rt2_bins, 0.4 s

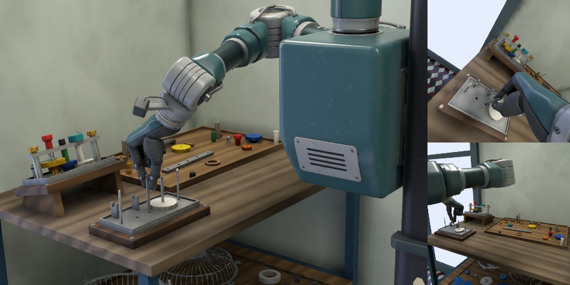R 449 63 85, -2 1 -100, 100 -1 -2, 0, tips 16 35 125, 17 50 125, 7 45 63, -10 43 56, -22 42 50. Camera -471 956 518, 62 -74 -27, -77 -64 -3

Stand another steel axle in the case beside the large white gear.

0 128 128 127 128 128 128 255 128 128 128 128 128 128 128 128 128 128 128 128 128 128 128
